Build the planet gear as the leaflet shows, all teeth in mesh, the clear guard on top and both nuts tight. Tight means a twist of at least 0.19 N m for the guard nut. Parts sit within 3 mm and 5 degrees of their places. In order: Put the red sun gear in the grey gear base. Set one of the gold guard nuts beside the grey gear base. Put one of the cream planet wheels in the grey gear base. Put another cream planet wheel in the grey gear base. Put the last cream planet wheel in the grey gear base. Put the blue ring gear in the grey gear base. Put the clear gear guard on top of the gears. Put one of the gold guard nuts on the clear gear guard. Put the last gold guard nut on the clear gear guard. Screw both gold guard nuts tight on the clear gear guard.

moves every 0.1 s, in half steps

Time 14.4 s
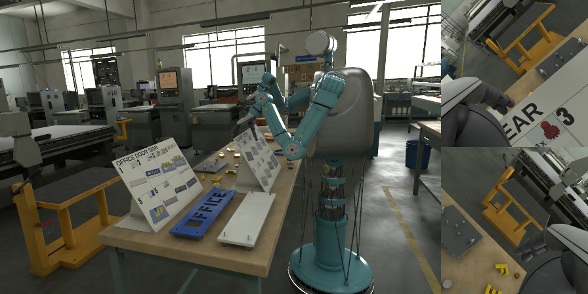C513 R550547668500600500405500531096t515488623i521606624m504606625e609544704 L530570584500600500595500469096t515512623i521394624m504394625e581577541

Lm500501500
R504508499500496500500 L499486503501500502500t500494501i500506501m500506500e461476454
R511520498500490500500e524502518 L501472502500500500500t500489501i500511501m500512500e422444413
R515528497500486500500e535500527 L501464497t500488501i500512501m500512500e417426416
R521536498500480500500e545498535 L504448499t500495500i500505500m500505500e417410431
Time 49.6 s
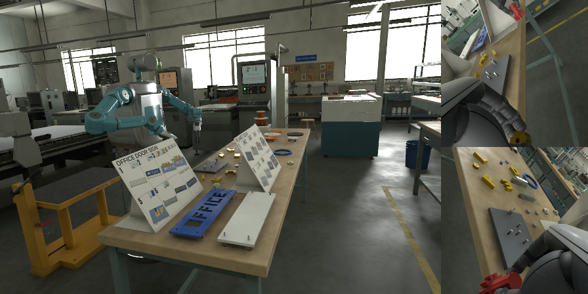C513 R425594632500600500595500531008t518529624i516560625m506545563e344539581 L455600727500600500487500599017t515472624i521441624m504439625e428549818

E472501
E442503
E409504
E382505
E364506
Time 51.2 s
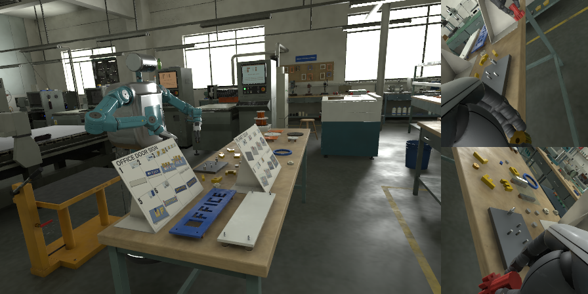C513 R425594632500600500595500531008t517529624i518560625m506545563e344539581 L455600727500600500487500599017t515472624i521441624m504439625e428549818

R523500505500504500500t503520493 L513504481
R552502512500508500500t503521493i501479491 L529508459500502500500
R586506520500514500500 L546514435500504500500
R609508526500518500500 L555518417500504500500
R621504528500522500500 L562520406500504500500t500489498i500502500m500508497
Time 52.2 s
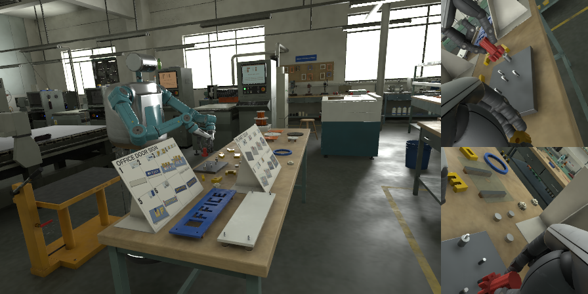C513 R476598645499600501600501500008t518529624i518560625m506545563e387562608 L480612691499600501493499600016t516471624i521441625m504439625e444560778

R563548513 L517550480
R528552503 L509550489m500508497
R507536496 L503550495t499490498
R501514497i501479491 L501544496
L500528500
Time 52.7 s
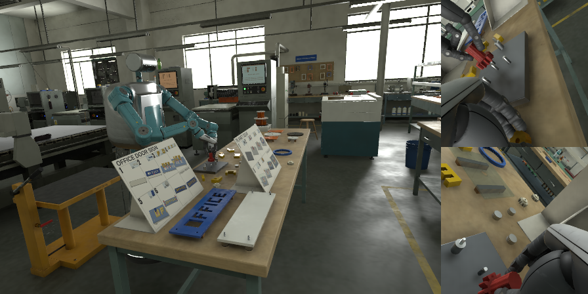C513 R482606646500600500600500497008t518529624i517560625m506545563e392564615 L481624689500600500492500600016t516471625i521441625m504439625e442563771

Lt499492498m501507497
Lt499493498i500501500
Lt499494498m501506498
hold
Rt501521493i503480492
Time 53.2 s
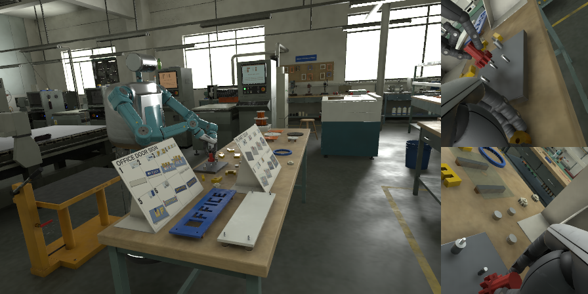C513 R482606646500600500600500497008t518529624i516560625m506545563e392564615 L481624689500600500492500600017t516472624i521441625m504439625e442563770

L500502500t499492498m500506497
Lt499491498
Li499502499m500507497
Rt501520493i504481492 L500502500t499490497
hold
Lt499489497i500503499
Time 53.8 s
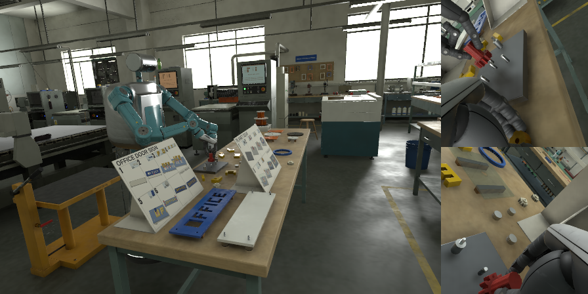C513 R482606646500600500600500497008t518529624i517560625m506545563e392564615 L481625689500600500492500600016t516472624i521441625m504439625e441563770

R500502500498502501500t500521493i502479492 Lt499487497i500504499m501508497
R498504501496506501500 Lt499486496i500505499
R497504503494506500500i502478491 Lt499485496
R497504505492506501500t502519493i503479491 Lt499486497
R497506505494506500500t502518494i503481492 Lt499487497i500504499
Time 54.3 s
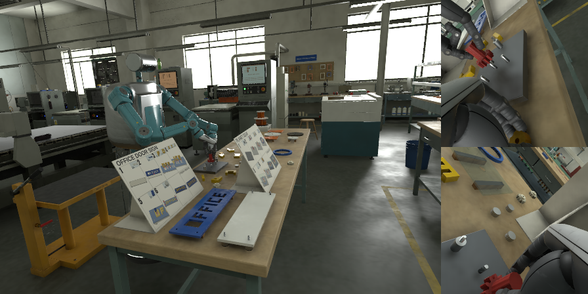C513 R482607647500600497600500494008t516530624i515560625m506545563e393565617 L481625689500600500492500600016t516471624i521442625m504439625e441563770

R499510503t502517495i503482493 Lt499489497i500503499
R500512500i503483493 Lt499490497i500502499m500507497
R500510500t502518494e501496497 Lt499492498
R498510501 Li500501500m500507498
R500510500 Lt499491498
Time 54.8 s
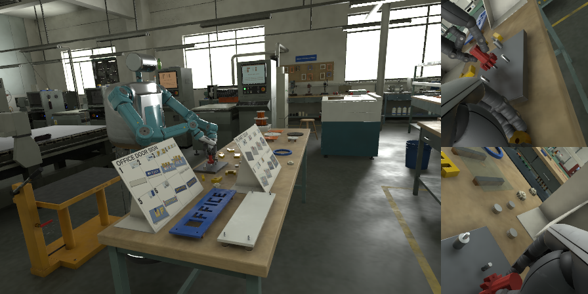C513 R481610647500600495600500491009t516529624i516560625m506545563e392565617 L481625689500600500492500600016t516472624i521442625m504439625e441563770

R498512501t502520493i504481492 Li499502499m501507497
R498512501 Lm501507497
R498512501t502521493i503480492 Lt499492498i500501499m501506497
R500510500i501479491
R500510500t503521493i502478491 Lt499490498i500502500m500507498
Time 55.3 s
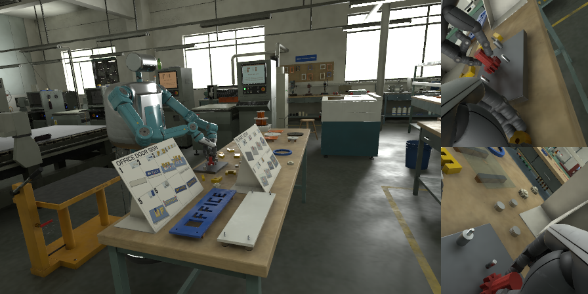C513 R481613647500600495600500492008t516529624i516560625m506545563e392566618 L481625689500600500492500600017t516472624i521441625m505439625e441563770

R500512500 Lt499488497i500503499m500508497
R500508500 Lt499487497i499504499
Rt507522492i493479489 Lt499489497i500503499
R501502502t511522492i491480489 Lt499490497i500502499
R500502500t513515496i492484493m500500499 Lm500507497
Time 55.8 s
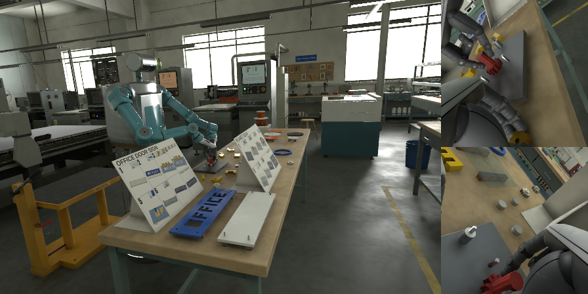C513 R481614647500600495600500492007t511530623i521558625m506545563e392566619 L481625689500600500492500600016t516472624i521442625m504439625e441563770

Rt510508498i496492497 Lt499491498i500501500
Rt502505499i500496499 Lt499495499m500504499
Rt493501499i505498500m500500501 Lt500500501i500501500m501500500
R500500500t493500499i505499499 L499500503t500501500i500499500m501499500
R500498500t495500499i503499499 L498500501t500501500i500498500m500498500
